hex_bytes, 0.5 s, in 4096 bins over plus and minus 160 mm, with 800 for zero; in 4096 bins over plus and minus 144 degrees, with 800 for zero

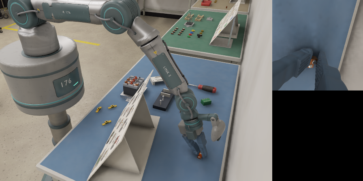R 256 716 581, 34 91 -24, 74 -42 -53, 12. Base. Camera 732, -1 57 82, 100 2 0

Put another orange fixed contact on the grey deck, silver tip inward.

7FF8D5629800800800E84800800800
